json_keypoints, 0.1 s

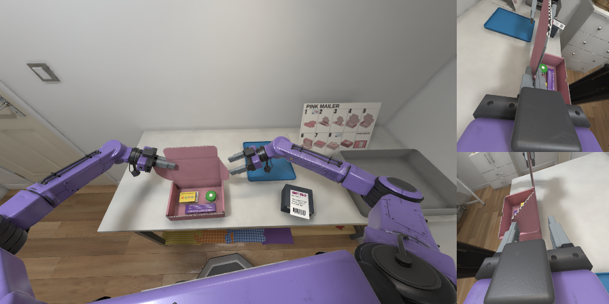R 492 -89 180, 3 91 -42, 99 -8 -10, 62. L 531 162 194, -12 -90 -42, -99 8 10, 7. Base. Head -9 50. Camera 125 -12 727, 63 -10 -77, -16 -99 0
{"right": {"points": [488.6, -197.9, 231.1, 452.0, -85.8, 184.6, 532.9, -92.7, 176.0]}, "left": {"points": [545.0, 269.6, 244.8, 517.1, 162.9, 195.6, 543.9, 160.6, 192.8]}, "base": [0.0, 0.0, 0.000], "head": [-0.163, 0.881]}

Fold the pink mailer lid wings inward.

{"right": {"points": [489.0, -167.6, 231.3, 449.7, -55.1, 185.7, 535.8, -62.2, 176.6]}, "left": {"points": [545.0, 267.6, 244.6, 520.5, 160.7, 194.9, 540.3, 159.0, 192.9]}}
